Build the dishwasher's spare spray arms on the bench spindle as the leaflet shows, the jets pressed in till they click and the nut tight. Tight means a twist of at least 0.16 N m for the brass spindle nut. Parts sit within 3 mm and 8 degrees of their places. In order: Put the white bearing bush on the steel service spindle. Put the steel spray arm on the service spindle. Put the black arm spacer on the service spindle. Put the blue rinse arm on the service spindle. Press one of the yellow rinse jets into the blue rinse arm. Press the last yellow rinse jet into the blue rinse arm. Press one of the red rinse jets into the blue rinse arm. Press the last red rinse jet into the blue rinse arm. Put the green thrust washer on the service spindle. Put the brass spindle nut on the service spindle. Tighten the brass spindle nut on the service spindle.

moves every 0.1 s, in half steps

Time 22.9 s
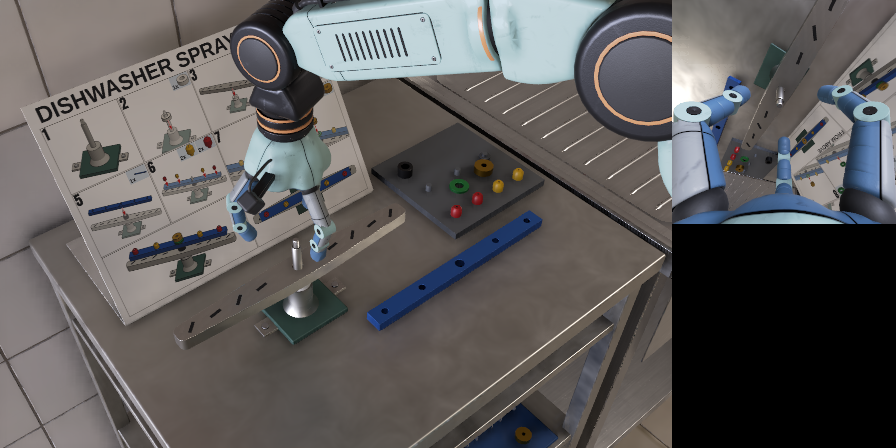C544 R486660415499600501439499579085t500450647i544525647m456525647e559576371

hold
hold
R506494510t500512500i490494500m510494500
R511488521500502500500
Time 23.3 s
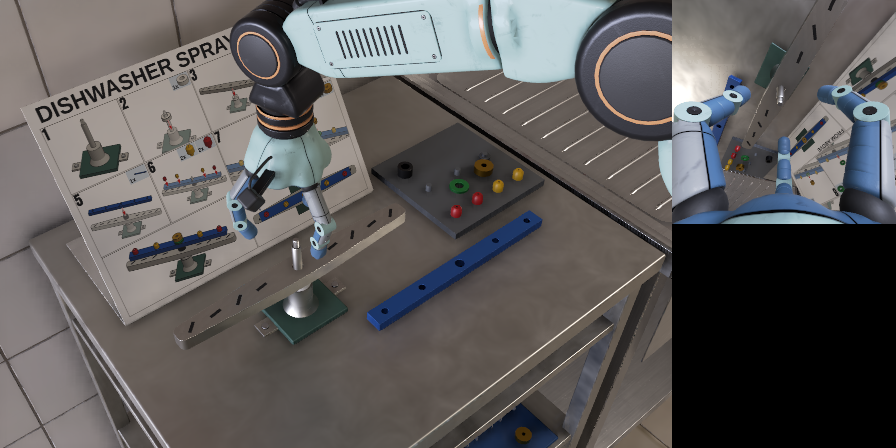C544 R486660415499600501438499579081t500452647i542524647m458524647e559576371

R521492536500506500500t500512500i490494500m510494500
R530502550500510500500t500512500i489494500m511494500
R542510566500516500500t500508500i492496500
R553514578500524500500t500507498i491495497m509495497
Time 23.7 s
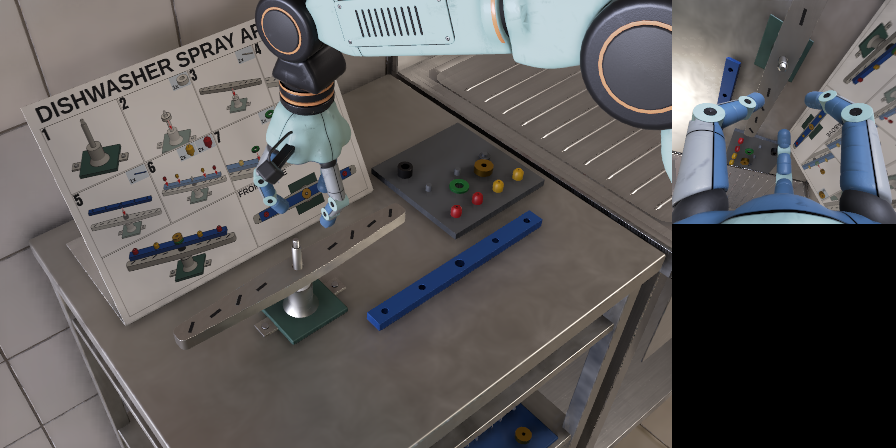C544 R493660426499600501445499583051t500468647i529517647m471517647e561577376

R558520586500528500500t500504500i496498500m504497500
R556524590500530500500t500507498i491495497m508495497
R554526591499530498500t500514496i484491494m516491494
R552526588501530497500t500502499i497498499m503498499
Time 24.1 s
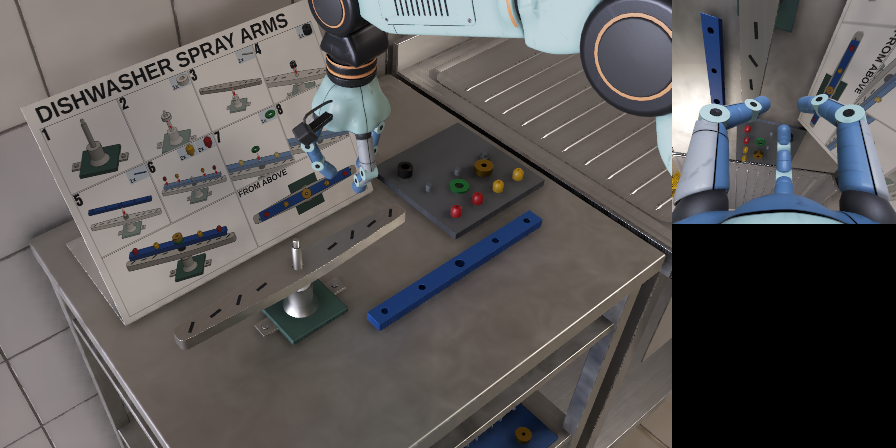C544 R505664445499600500465500594030t500476645i519511644m480511644e565582385

R552528585502532499500t500496502i505503503m495503503
R553530582500532500500i509505504m491505504
R556534583500530500500
R552536581502526499500
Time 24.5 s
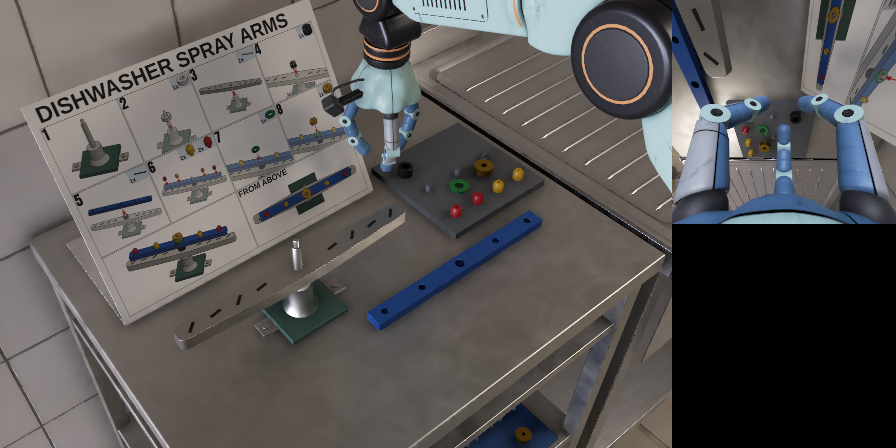C544 R517671464500600499488501599038t500473647i523514646m477513646e568591396

R544534569502522499500
R535530554502518499500
R521522536502512499500
R511516521
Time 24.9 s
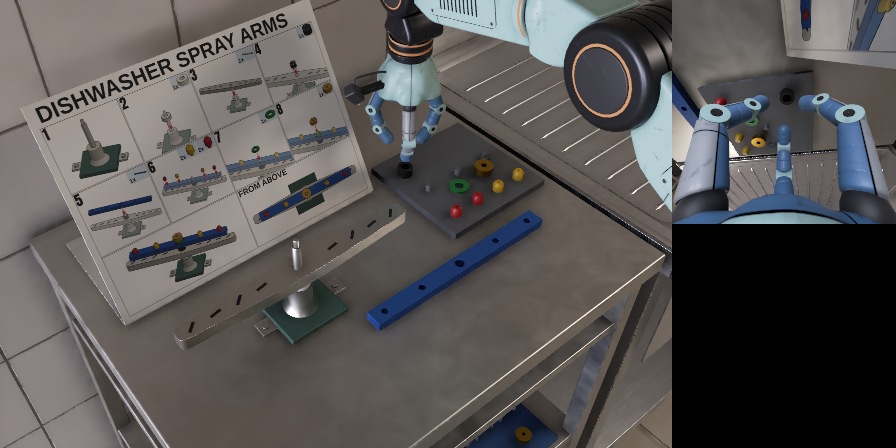C544 R525677476500600500502500600039t500472647i524514646m476514646e570600404

R503508508501502502500
hold
hold
R500500500
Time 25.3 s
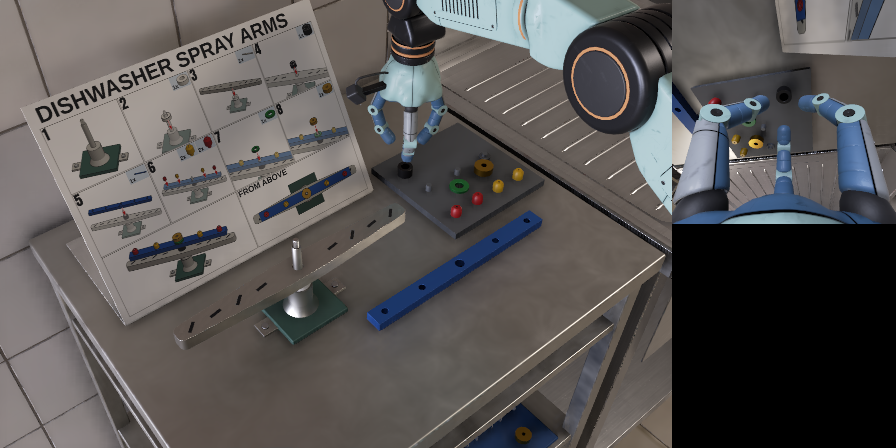C544 R525678477500600500503500600039t500472647i524514646m476514646e570601404

hold
hold
R500516500
R500534500
R500548500
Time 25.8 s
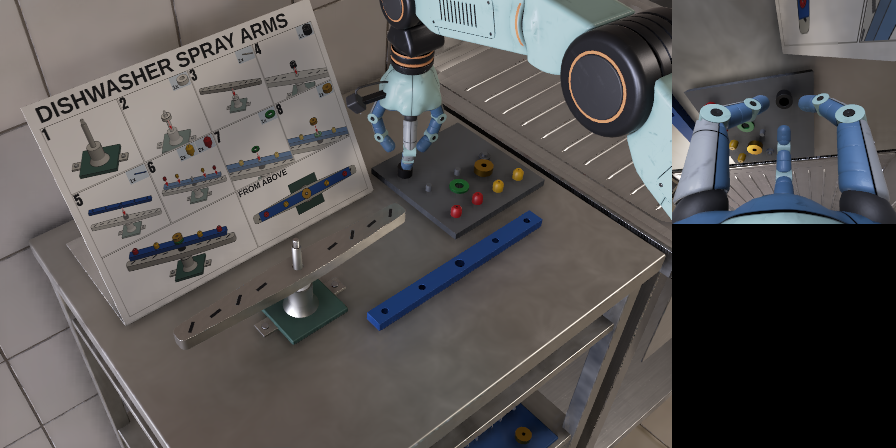C544 R525683477500600500502500600039t500472647i524514646m476514646e570602405

R497550499
R499540498
R499526498
R500512500
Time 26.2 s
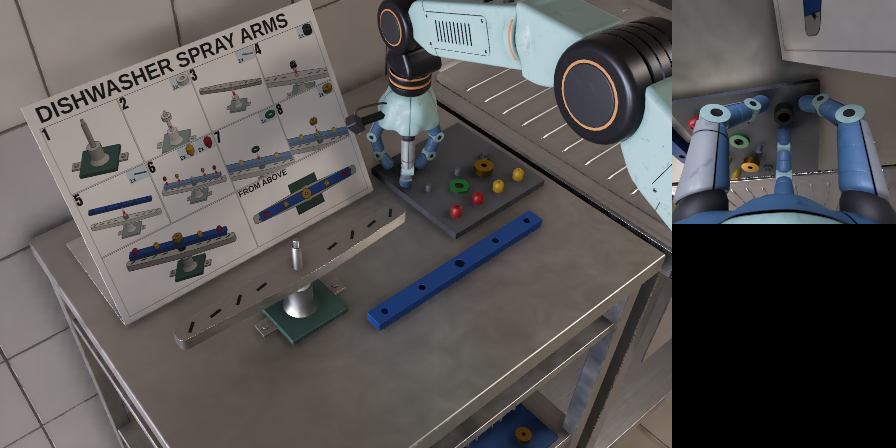C544 R525691477500600500502500600039t500472647i524514646m476514646e569605406

hold
hold
Rt500505500i496498500m504498500
hold
Rt500505500
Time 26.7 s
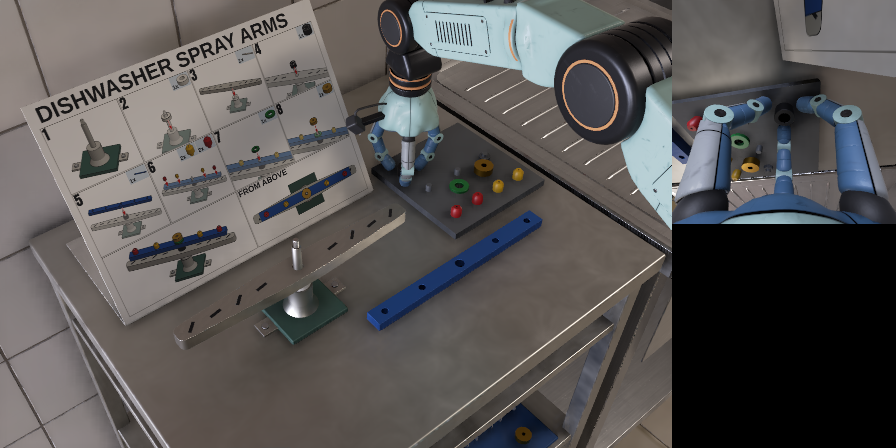C544 R525691477500600500502500600033t500476647i521512646m479512646e569605406

Rt500505500i496498500m504498500
Rt500505500i496498500m504498500
Rt500505500i496498500
Rt500505500i496497500m504498500
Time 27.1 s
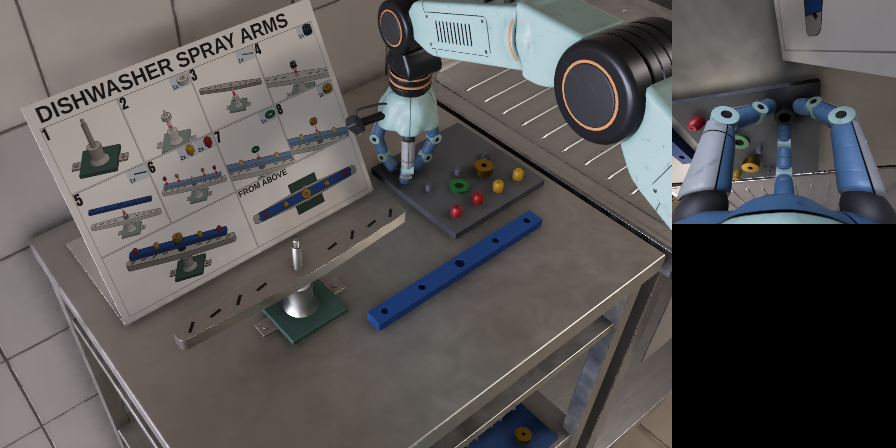C544 R525691477500600500502500600023t500482647i517510646m482510646e569605406

Rt500505500i496497500m504498500
Rt500505500i496497500m504498500
Rt500503498i496498498m504498498
Rt500507495i490494494m510494494
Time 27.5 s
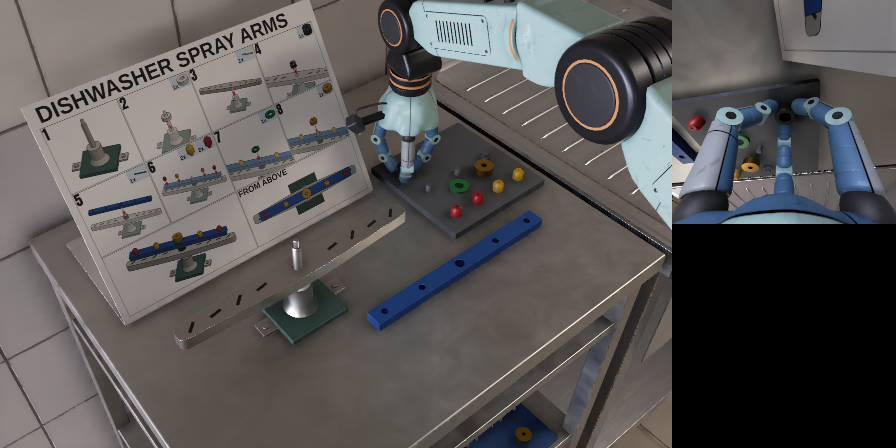C544 R525691477500600500502500600020t500484647i516509647m484510647e569605406

Rt500512493i484491490m515491490
Rm515491491
hold
R500494500
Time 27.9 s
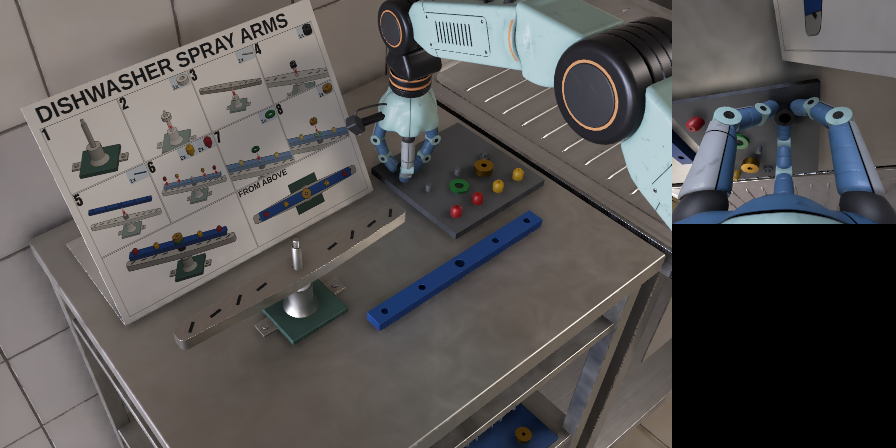C544 R525691477500600500502500600018t500485646i515508646m485509645e569605406

R499484498
R496472491499498498500
R490464480499494498500
R479456464500490500500
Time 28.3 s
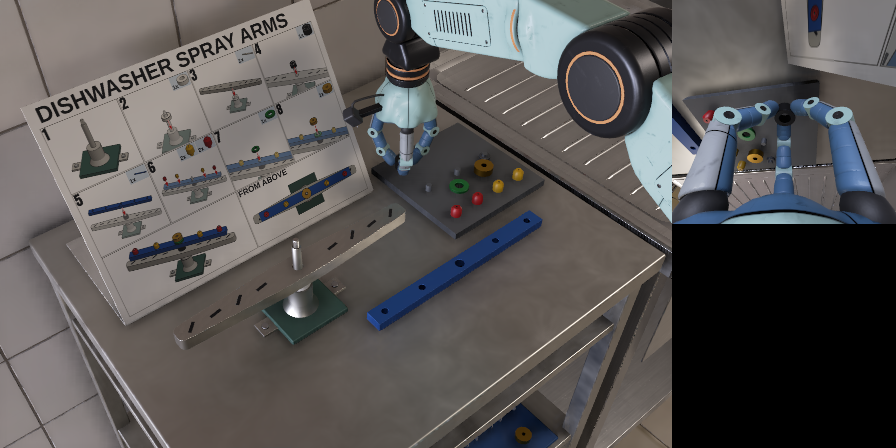C544 R523685474500600500499500600018t500485646i515508646m485509645e569602404

R469448444500484500500
R460444431500478500500
R453446423500476500500
R450452418500474500500
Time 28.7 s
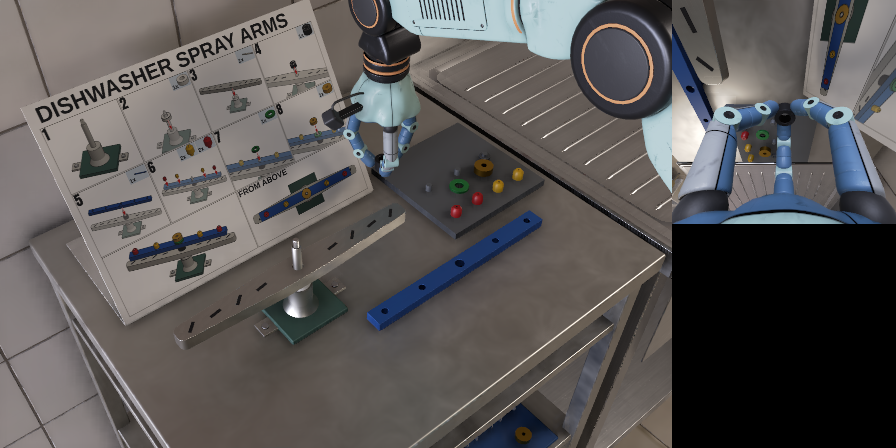C544 R514673458500600501483499599018t500485646i515508646m485509645e567589394

R450460418499474498500
R450462418497474499500
R448462419497472499500
R450464418498472501500
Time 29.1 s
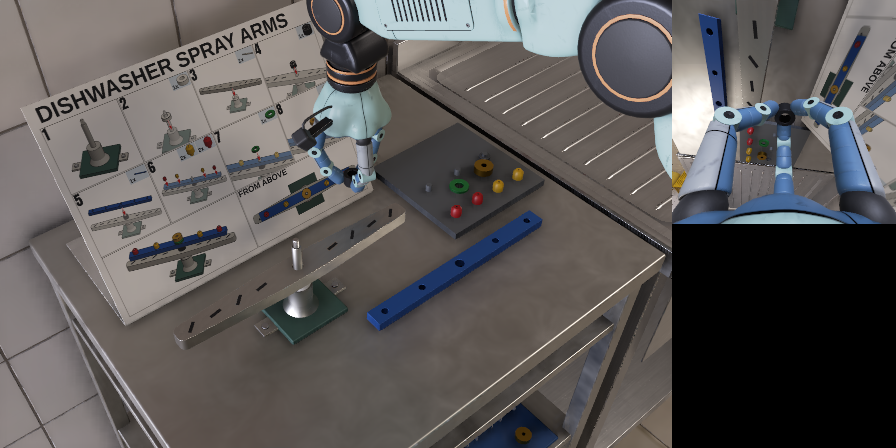C544 R503664441500600500463500593018t500485646i515508646m485509645e564581384

R451468417500474500500
R453474419500474500500
R451476420497476499500
R452480426497478499500
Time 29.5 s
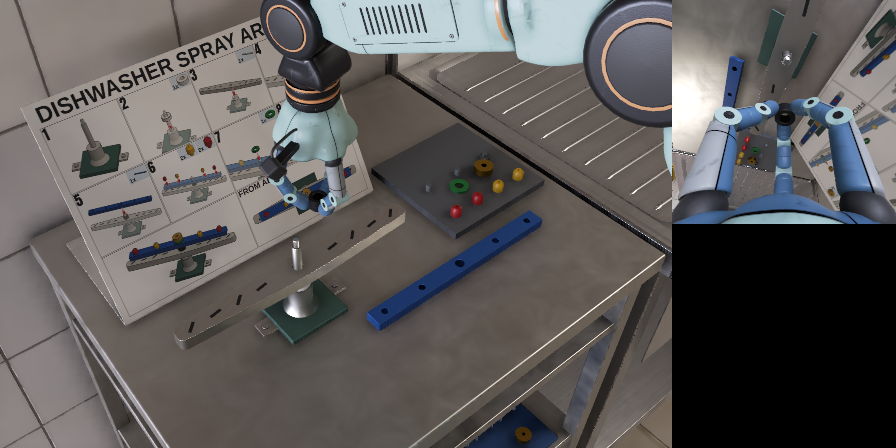C544 R492658423501600500446500584018t500485646i515508646m485509645e562576375

R458490434498482501500i484493492m515493493
R470500450500488500500
R483504470500494500500
R493506485498498501500
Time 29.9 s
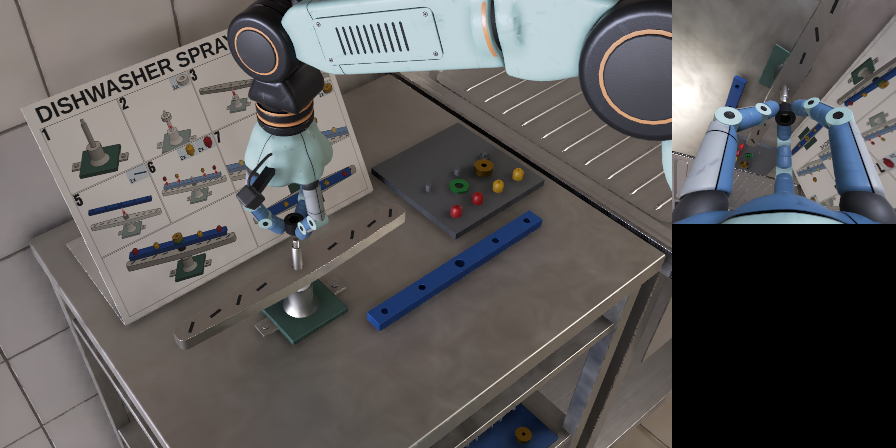C544 R486658413500600500439500580018t500485645i515509646m484509646e559575370

hold
hold
hold
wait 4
R503510501
